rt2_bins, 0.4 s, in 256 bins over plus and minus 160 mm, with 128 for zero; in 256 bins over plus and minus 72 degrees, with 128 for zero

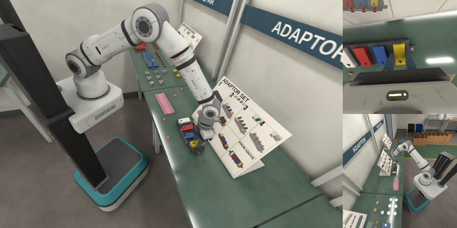R 205 -574 851, -6 4 -100, -57 -82 0, 29. Base. Camera -263 -694 1480, 61 37 -70, 58 -81 7

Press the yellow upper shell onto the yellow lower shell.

0 128 128 129 129 129 128 255 128 128 128
